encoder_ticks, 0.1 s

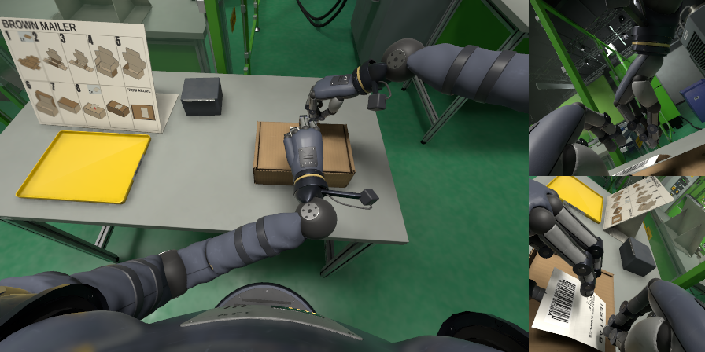R joints 94 42 -107 90 119 -38 -39, 573 -104 942, 4 10 -99, 32 94 10, 0, tips 15 49 121, 22 50 125, 7 50 125, -12 51 122, -28 53 110. L joints 19 -1 -66 107 -65 -80 70, 497 -72 956, 78 1 -62, -61 -15 -78, 34, tips 15 -21 124, 23 -70 126, 6 -71 125, -10 -40 66, -22 -39 60. Torso joints 689. Camera 119 4 1386, 52 3 -85, 6 -100 0
3117,2529,831,3075,3403,1612,1604,0,15,49,121,22,50,125,7,50,125,-12,51,122,-28,53,110,2267,2032,1300,3264,1310,1136,2850,34,15,-21,124,23,-70,126,6,-71,125,-10,-40,66,-22,-39,60,689

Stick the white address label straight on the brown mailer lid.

3117,2529,832,3074,3403,1612,1603,0,20,79,101,19,28,114,5,39,119,-12,51,122,-28,54,110,2269,2031,1307,3250,1317,1144,2856,33,15,-22,125,23,-70,126,6,-71,125,-10,-40,66,-21,-39,60,689
